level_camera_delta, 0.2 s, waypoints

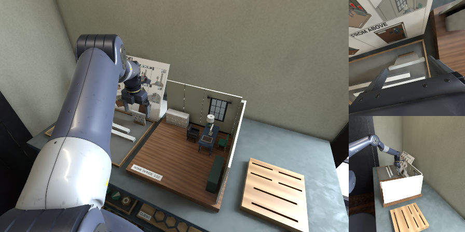R -176 571 699, 0 100 0, 91 0 -42, 110. Base. Camera 660, 1 65 76, 100 -1 0

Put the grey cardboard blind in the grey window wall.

R500500500500500500496 B500500500
